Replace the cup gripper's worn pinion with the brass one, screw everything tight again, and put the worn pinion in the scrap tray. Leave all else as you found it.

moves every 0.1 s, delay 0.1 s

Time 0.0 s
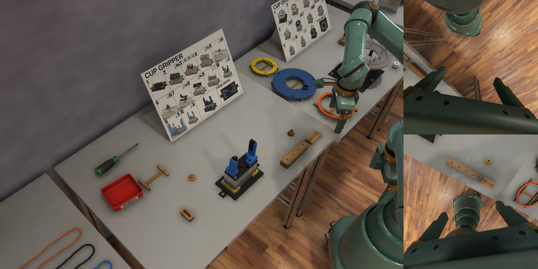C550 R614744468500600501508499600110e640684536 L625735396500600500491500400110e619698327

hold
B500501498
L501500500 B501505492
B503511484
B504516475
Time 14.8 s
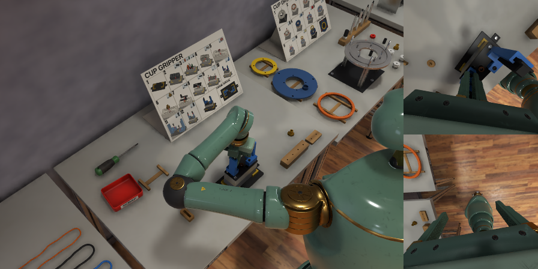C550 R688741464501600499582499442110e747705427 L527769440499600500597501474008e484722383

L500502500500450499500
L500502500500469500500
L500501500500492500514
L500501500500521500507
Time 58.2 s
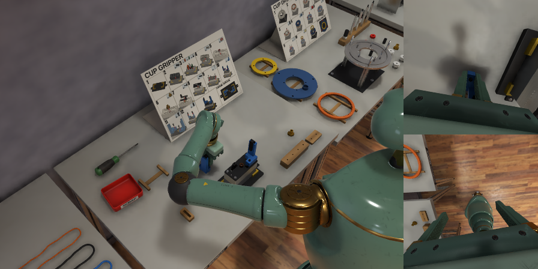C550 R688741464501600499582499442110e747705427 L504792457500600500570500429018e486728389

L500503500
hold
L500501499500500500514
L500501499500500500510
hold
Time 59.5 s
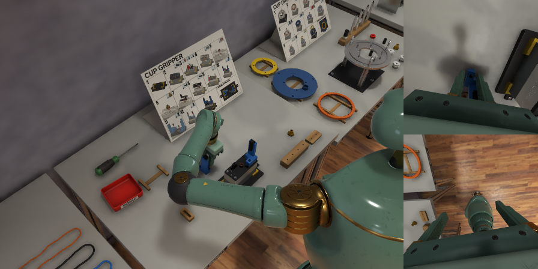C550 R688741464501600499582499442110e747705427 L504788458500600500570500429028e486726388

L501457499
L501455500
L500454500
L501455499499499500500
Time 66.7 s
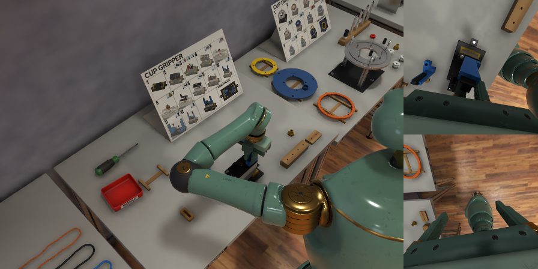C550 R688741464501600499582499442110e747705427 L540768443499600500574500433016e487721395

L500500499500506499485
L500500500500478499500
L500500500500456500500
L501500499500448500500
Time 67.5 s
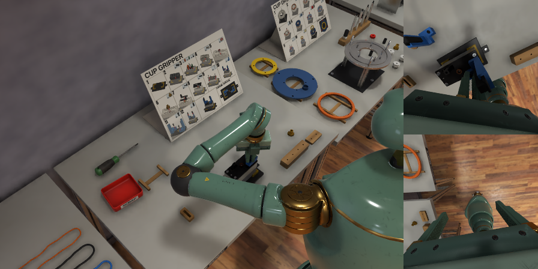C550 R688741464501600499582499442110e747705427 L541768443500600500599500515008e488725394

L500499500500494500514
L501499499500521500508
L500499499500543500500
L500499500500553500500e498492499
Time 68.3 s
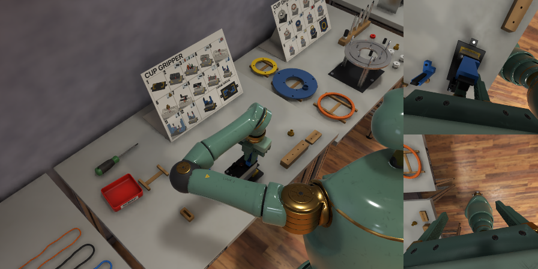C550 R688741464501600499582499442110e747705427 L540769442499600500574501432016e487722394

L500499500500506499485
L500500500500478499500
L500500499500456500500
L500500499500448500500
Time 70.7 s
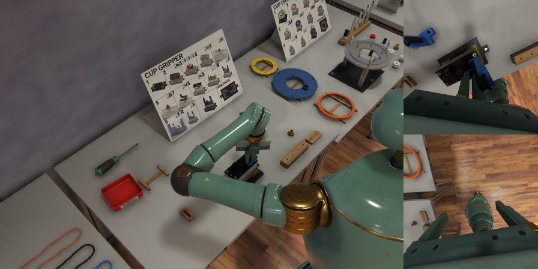C550 R688741464501600499582499442110e747705427 L541768443500600500599500515008e488725394

L500500500500489500500
hold
hold
L500499500501523500514
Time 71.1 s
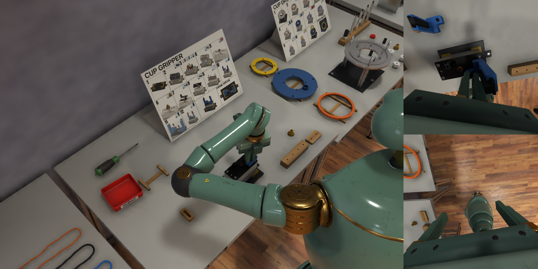C550 R688741464501600499582499442110e747705427 L541768443500600499594500533008e488727394

L500498500501547500507
L500499500500553500500
L500500499500553500500
L500501499500554500500
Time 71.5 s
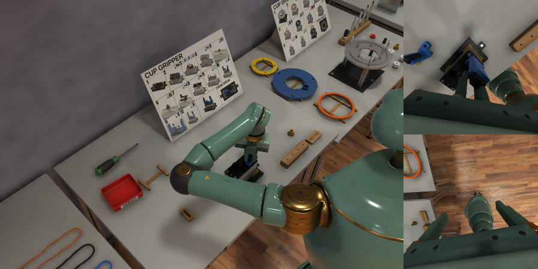C550 R688741464501600499582499442110e747705427 L540768443500600500595500467015e488723394

L500501500500549500500
L501500500500531500500
L500499500500506500485
L500500499500478500500
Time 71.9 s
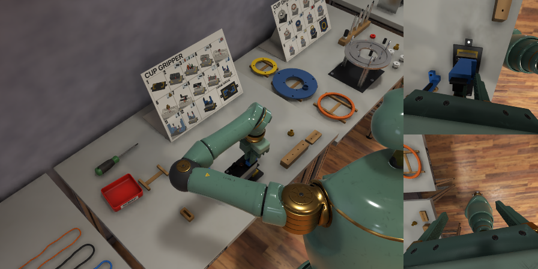C550 R688741464501600499582499442110e747705427 L540769443500600500561500421008e487720394

L500500500500456500500
L500499500500448500500
L500499499500445500500
L500499499500446500500e502514500
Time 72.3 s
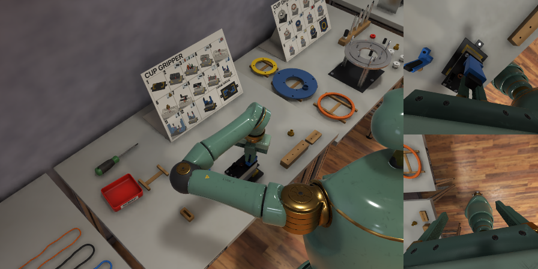C550 R688741464501600499582499442110e747705427 L540768443500600500597500475008e487722394

L501499499500450500500
L501499499500469501500
L500499500500494501515
L500499500500522500507
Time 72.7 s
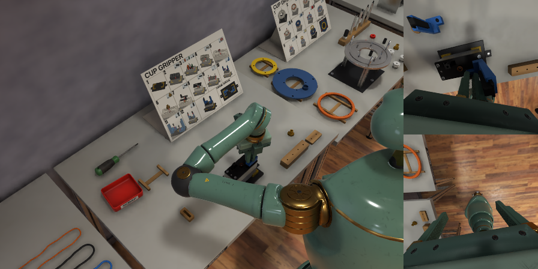C550 R688741464501600499582499442110e747705427 L541768443500600500595501532008e488727395

L500499499500544500500
L500500499500553500500
L500500500500554500500
L500500500500553500500
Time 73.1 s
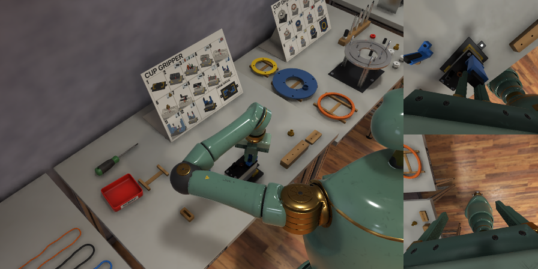C550 R688741464501600499582499442110e747705427 L541768442499600500595501468015e488723395

L500500500500551499500
L500500500500531499500
L500500499500506500485
L500500499500478500500
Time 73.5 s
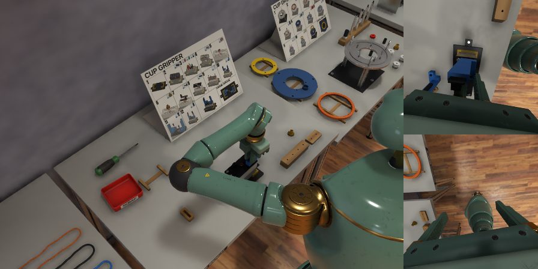C550 R688741464501600499582499442110e747705427 L540768443500600500562500421015e487720394

L500500500500456500500
L500500500500448500500
L500500499500446500500
L500500500500446500500
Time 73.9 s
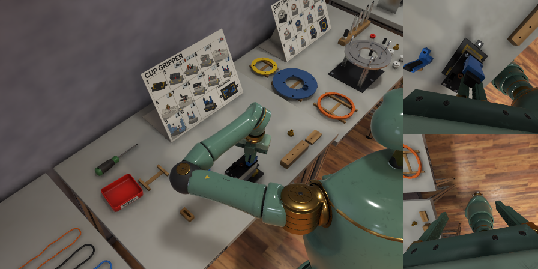C550 R688741464501600499582499442110e747705427 L540768443500600500597500475008e487722394

L500500500500450500500e503513501
L500499499500468500500
L500498499500494500514
L500498500500522500507
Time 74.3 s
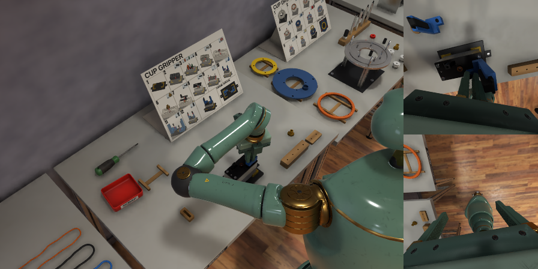C550 R688741464501600499582499442110e747705427 L541768443500600500595500532008e488727394

L500499500500544500500
L500500499500553500500
L500501499500553500500
L500501500500553500500
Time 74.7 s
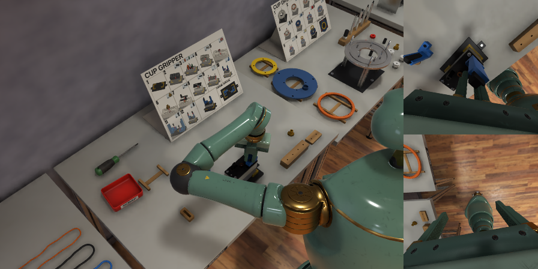C550 R688741464501600499582499442110e747705427 L540768442500600500594500467015e488723394

L500500500500550500500
L500500500500531500500
L500500499500506500485
L501500499500478500500
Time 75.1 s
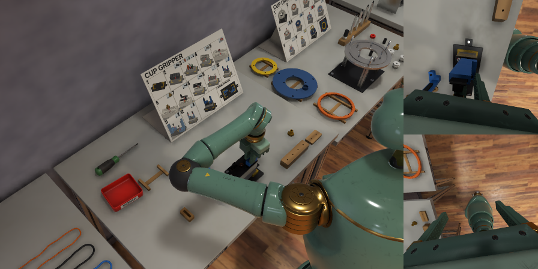C550 R688741464501600499582499442110e747705427 L540769443499600500562500421013e487720394

L501499500500456500500
L500499500500448500500
L500500499500446500500
L500500500501446500500
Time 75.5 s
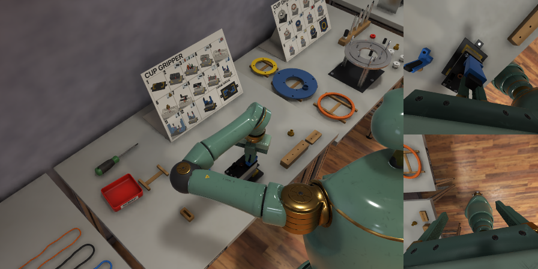C550 R688741464501600499582499442110e747705427 L540769443500600499597500475008e488722395

L500500500501451500500
L500500499500469500500
L500500499499489500500
hold
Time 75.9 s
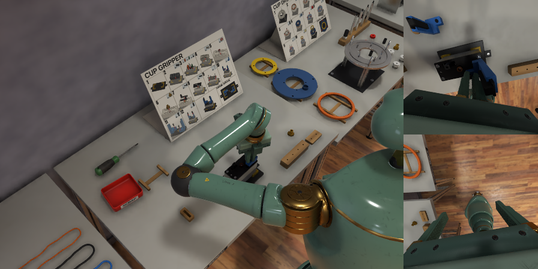C550 R688741464501600499582499442110e747705427 L541769443500600500595500532008e488726394

hold
hold
L500499500500523500514e500498500
L500498500500547500507
L500498500501554500500
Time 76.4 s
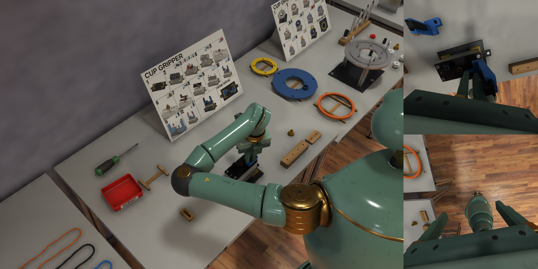C550 R688741464501600499582499442110e747705427 L541769443500600499598500519022e488726395

L500500500500553500500
L500500499500553500500
L500500499500549500500
L500500500500530500500
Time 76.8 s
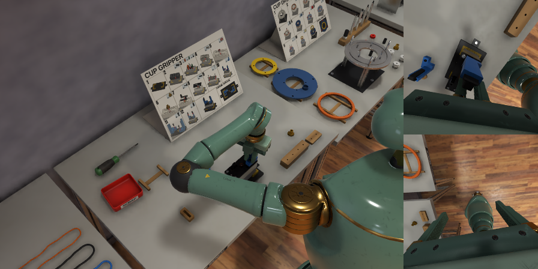C550 R688741464501600499582499442110e747705427 L540768443500600500580500440015e487721394

L500499500500507500485
L500500499500479500500
L500500499500456500500
L500500499500447500500
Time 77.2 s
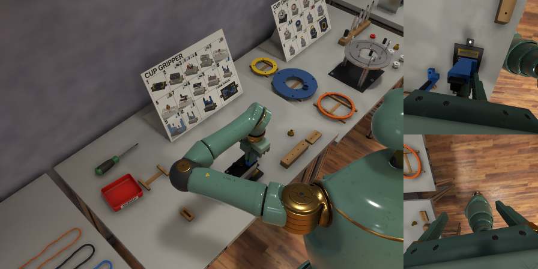C550 R688741464501600499582499442110e747705427 L540768443499600500572501431008e487720394

L500500500500446500500
L500500499500446500500
L500500499500449500500
L500500500500470500500
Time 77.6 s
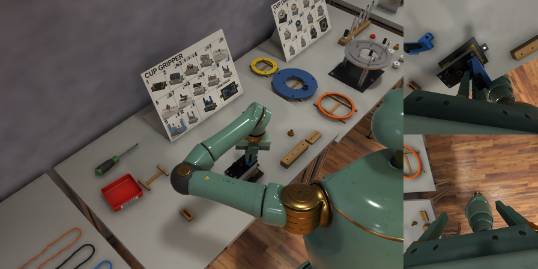C550 R688741464501600499582499442110e747705427 L541768443500600500600500506008e488725394

L500499500500493500514
L500499500500522500507
L500499500500544500500
L500499500501553500500e498493499
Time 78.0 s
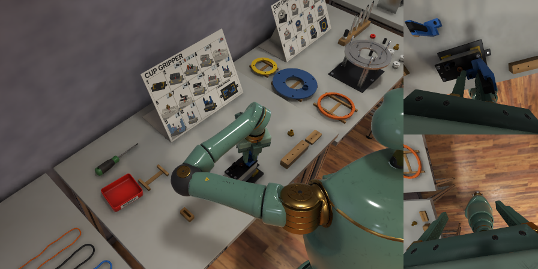C550 R688741464501600499582499442110e747705427 L541768443500600499598500518015e488725394

L500500499501553500500
L500500499500553500500
L500500499500550500500
L500500500500531500500
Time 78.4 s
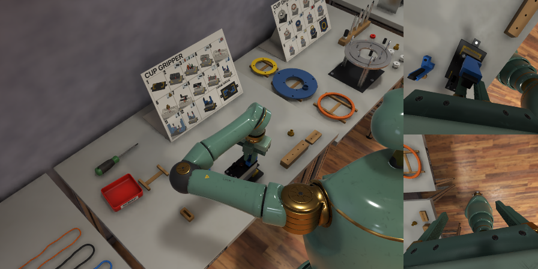C550 R688741464501600499582499442110e747705427 L540768442500600500580500441015e487721394

L500500500500506500485
L500500499500478500500
L500500499500456500500
L500500500500448500500
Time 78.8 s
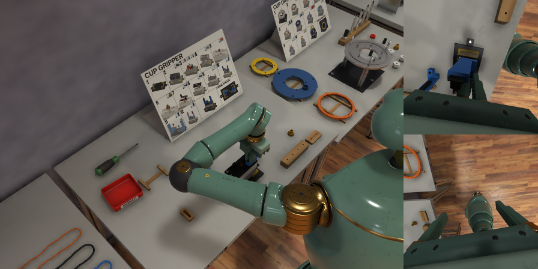C550 R688741464501600499582499442110e747705427 L540768442500600500572500431008e487720394

L500500500500446500500
L500500500500446500500
L500500500500449500500
L501499499500469500500
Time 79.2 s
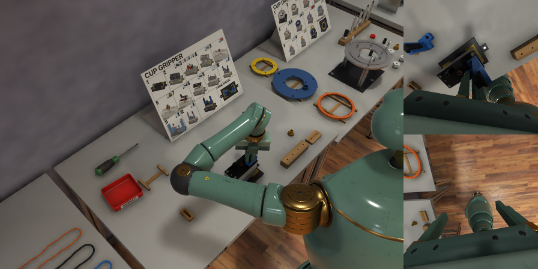C550 R688741464501600499582499442110e747705427 L540768443500600500600500506008e488725394

L501499499500494500515
L500499500500522500508
L500499500500544500500
L500499500500552500500
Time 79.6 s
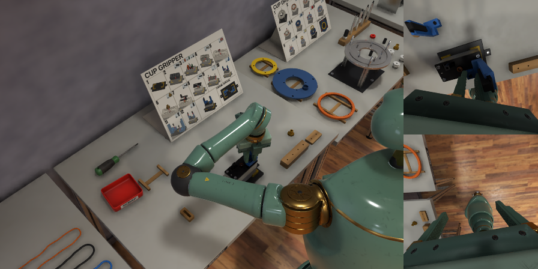C550 R688741464501600499582499442110e747705427 L541768443500600500598500518016e488725395

L500500499500553500500
L500500499500554500500
L500500500500550500500
L500500500500531499500
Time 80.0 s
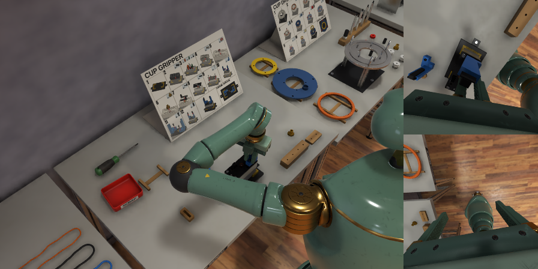C550 R688741464501600499582499442110e747705427 L540768442499600500580500440016e487720395

L500500500500507499485
L500500500500478500500
L500500500500456500500
L500500499500447500500
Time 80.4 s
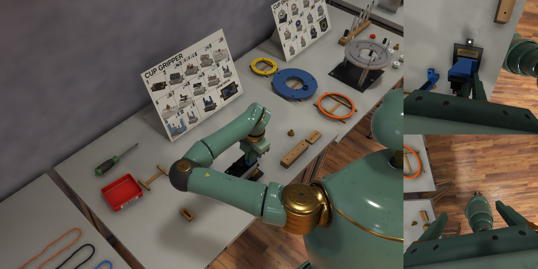C550 R688741464501600499582499442110e747705427 L540768443500600500572500431008e487720394

L500500499500446500500e502514500
L500500500500447500500
L500500500500450500500
L500500500500469501500
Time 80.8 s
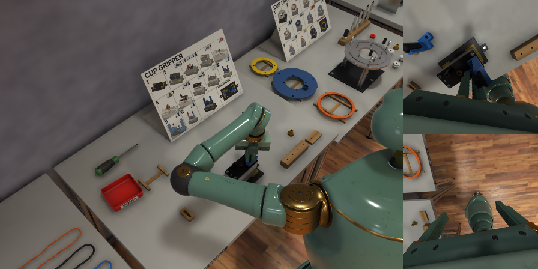C550 R688741464501600499582499442110e747705427 L541768443500600500600500506008e488725394

L500500499
L500500499500499500500
hold
L500500499500504500514
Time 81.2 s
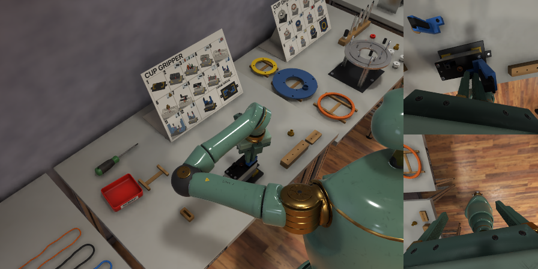C550 R688741464501600499582499442110e747705427 L541768443500600500595500532008e488726395

L500499500500523500507
L499498500500543500500
L500498500500552500500
L500499500500553500500
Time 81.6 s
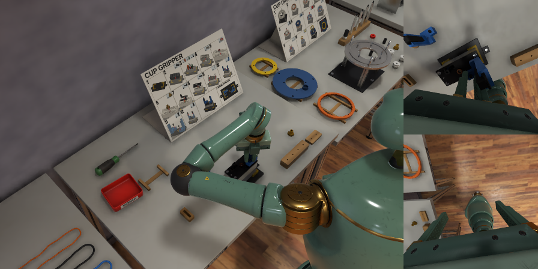C550 R688741464501600499582499442110e747705427 L540768443500600500600500498015e488724394

L500500500500554500500
L500501500500550499500
L500500499500531499500
L500499499500506500485
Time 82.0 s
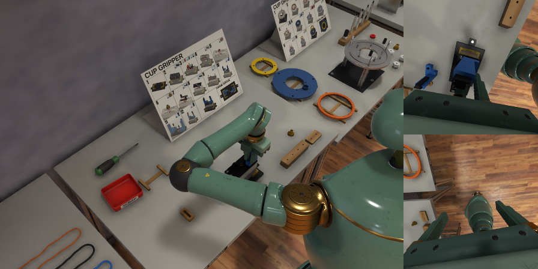C550 R688741464501600499582499442110e747705427 L540768443500600500568500427015e487720394

L500499500500478500500
L500500500500457500500
L500500500500448500500
L500500500500446500500
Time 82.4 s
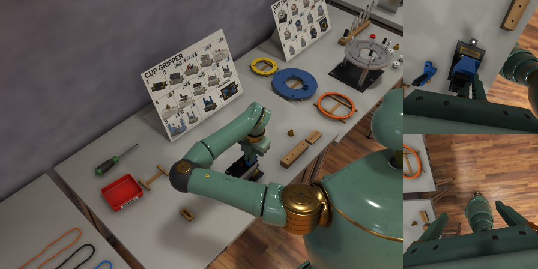C550 R688741464501600499582499442110e747705427 L540768443500600500584500446008e487721394

L500500500500446500500
L500500500500450501500e503513502
L500500500500469501500
L500499500500493500514
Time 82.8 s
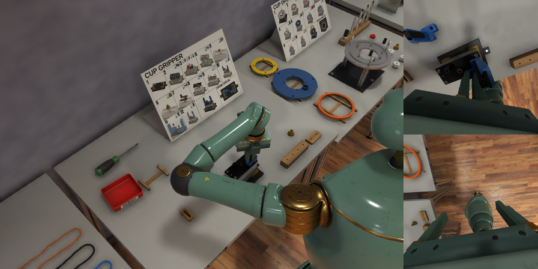C550 R688741464501600499582499442110e747705427 L541768443500600499597500524008e488726394

L500499499500521500508
L500499499501544500500
L500500500501553500500
L500500500500553500500
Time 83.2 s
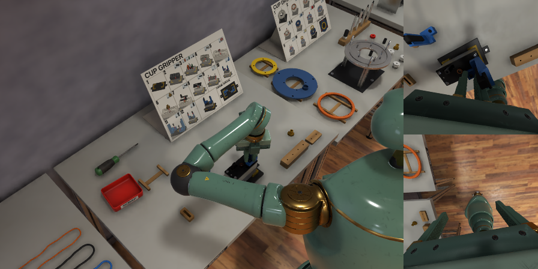C550 R688741464501600499582499442110e747705427 L540768443500600500600500498016e488724394

L500500500500554500500
L500500499500550500500
L500500499500531500500
L500500500500507500485
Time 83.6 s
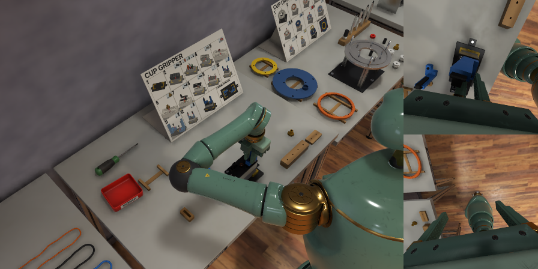C550 R688741464501600499582499442110e747705427 L540768443500600500568500427016e487720394

L501499500500478500500
L501499500500456500500
L500500499500448500500
L500500499500446500500
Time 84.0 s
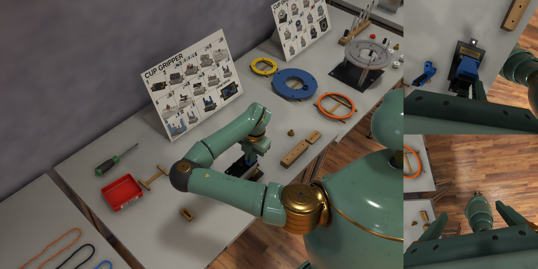C550 R688741464501600499582499442110e747705427 L540768443500600500584500446008e487721395

L500499500500446500500
L500499500500450500500
L500499500500470500500
L500499499500494500514
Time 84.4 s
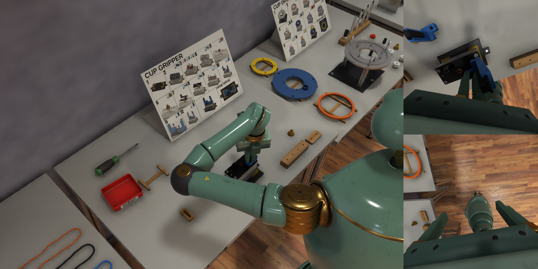C550 R688741464501600499582499442110e747705427 L541768443500600499597500524008e488725394

L500499500501521500507
L500499500501544500500
L500500499500553501500
L500500499500554501500
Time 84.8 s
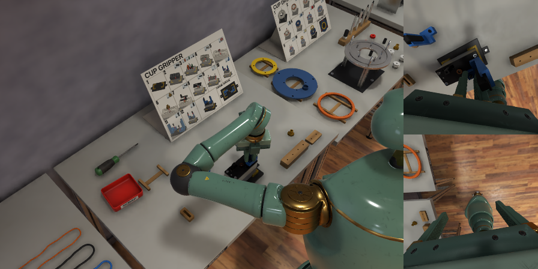C550 R688741464501600499582499442110e747705427 L541768443500600500600500499015e488724394

L500500499500553500500
L500500499500550499500
L500500499500530500500
L500499500500507500485
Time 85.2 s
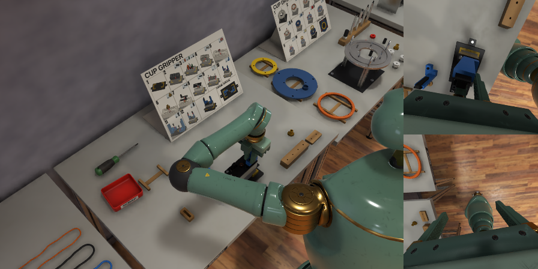C550 R688741464501600499582499442110e747705427 L540768442500600500568500427015e487719394

L500499500500479500500
L500500499500456500500e501512500
L500500500500447500500
L500500500500446500500
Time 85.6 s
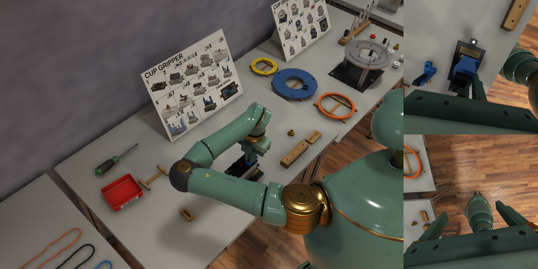C550 R688741464501600499582499442110e747705427 L540768442500600500584500446008e487721394

L500500500500446500500
L500500500500450500500
L500500500500469500500
L500500500500490500500
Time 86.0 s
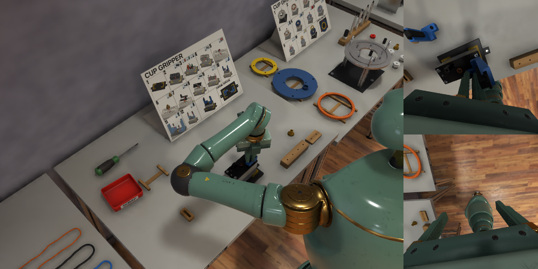C550 R688741464501600499582499442110e747705427 L541768443500600500597500524008e488726394

hold
hold
L500500500500523500514
L500500500500546500507
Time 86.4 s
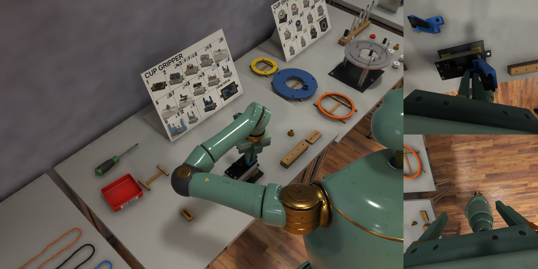C550 R688741464501600499582499442110e747705427 L541768443500600499594500533008e488726395

L500499500501554500500
L500499499501555500500
L500500499500554500500
L500500500500549500500
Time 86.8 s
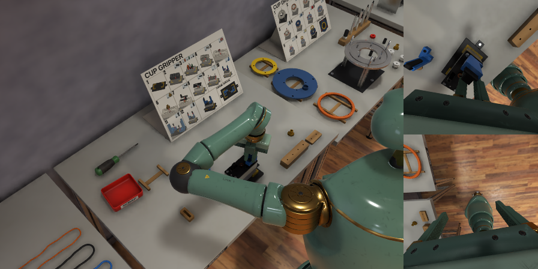C550 R688741464501600499582499442110e747705427 L540768443500600500590500457015e487721394

L500500500500531500500
L500500500500506500486
L500500500500478500500
L500500499500456500500
